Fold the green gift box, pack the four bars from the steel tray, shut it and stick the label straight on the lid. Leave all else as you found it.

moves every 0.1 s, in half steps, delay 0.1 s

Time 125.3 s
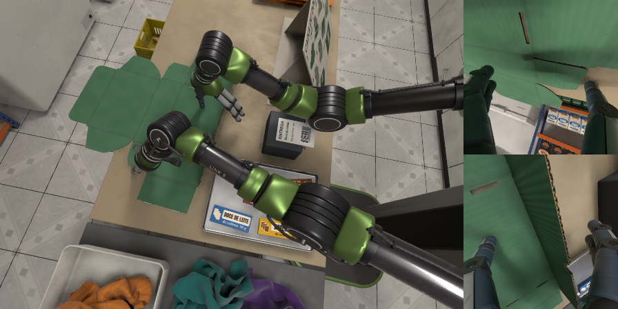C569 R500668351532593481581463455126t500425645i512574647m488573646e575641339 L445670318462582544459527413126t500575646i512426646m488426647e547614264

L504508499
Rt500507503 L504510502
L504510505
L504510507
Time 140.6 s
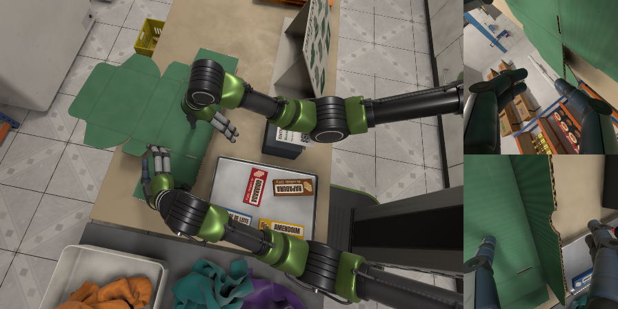C569 R495668333532594485586465462126t500424645i512574647m488573646e573640329 L452658307458528586450572452036t500527646i512475647m488474647e562653239

Rt500511504 L467526502493468480500t500497500i500504500m500504500
L469524501493468480500t500492497i500506498m500506498
L469524503493470480500t500483494i500513496m500514496
L468524517495480485500t500498500i500502500m500502500
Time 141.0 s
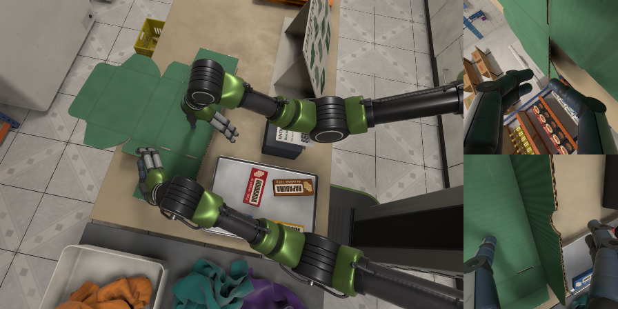C569 R495668333531594485586465462126t500424645i512574647m488573646e573640329 L446662307446538575470575441020t500519645i512482646m488481646e558648244

Rt500511504 L468524530t500493498i500507498m500507498
L467524539t500509504i500494503m500494503
L469524540m500495502
L469524540i500494502
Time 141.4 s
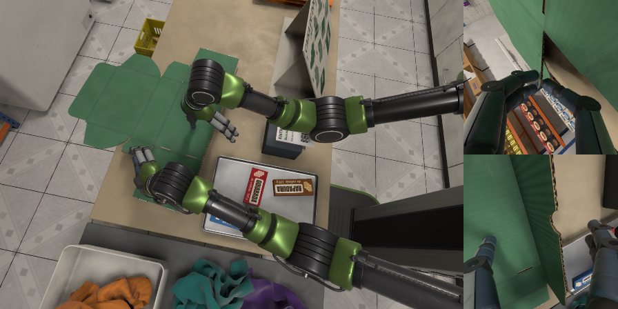C569 R495668333531594485586465462126t500424645i512574647m488573646e573640329 L439667311442542570480576438006t500511643i512489645m488488645e553640248

Rt500512504 L473522536
L483514526
hold
Rt500512505 L500502503
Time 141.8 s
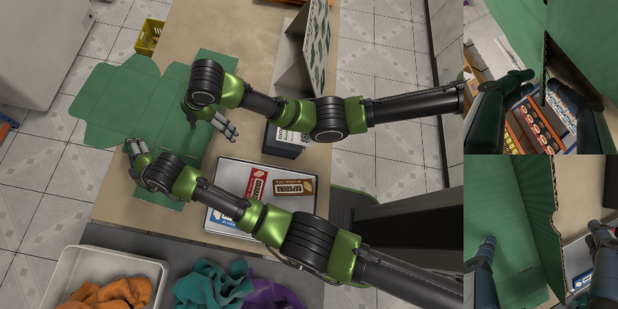C569 R495668333531594485586465462126t500425645i512574647m488573646e573640329 L434671318442542570480576438018t500518645i512483647m488483647e548629253

hold
hold
hold
hold
L502500499
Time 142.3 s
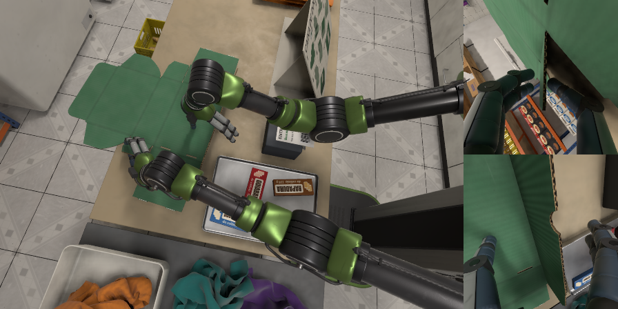C569 R495668333531594485586465462126t500424645i512574647m488573646e573640329 L434671318442543570480576438018t500518645i512483647m488483647e548628253

hold
hold
L503500500
Rt500513504
